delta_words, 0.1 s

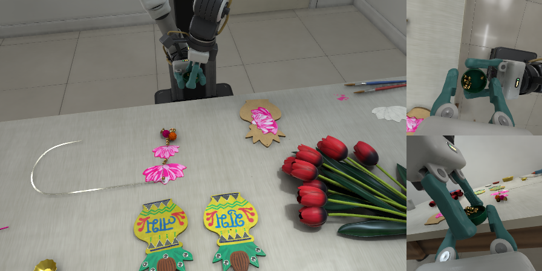R -48 523 707, 22 -15 -96, -98 0 -22, 41. L -47 507 710, -27 96 -1, -4 0 100, 56. Camera 1311, -2 72 69, 100 3 0

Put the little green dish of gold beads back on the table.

R close 5 L up 1 tipaway 0 close 15
